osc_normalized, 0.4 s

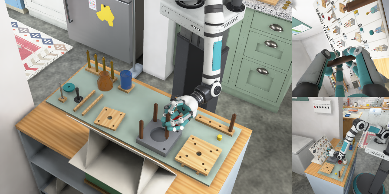R 616 390 213, 99 -5 -15, 1 96 -28, 17, tips 0 -15 147, 24 -6 146, 10 20 147, -10 8 148, -25 -8 109. Base. Camera 1360 1018 1333, -50 -50 -71, -72 69 2

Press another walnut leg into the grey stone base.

[0.007, -0.004, -0.281, -0.031, -0.048, -0.019, 0.79, 0.000, 0.000, 0.000, 0.000, 0.000, 0.000, 0.000, 0.000, 0.000, 0.000, 0.000, 0.000, 0.000, 0.000, 0.000, 0.000, 0.000, 0.000]
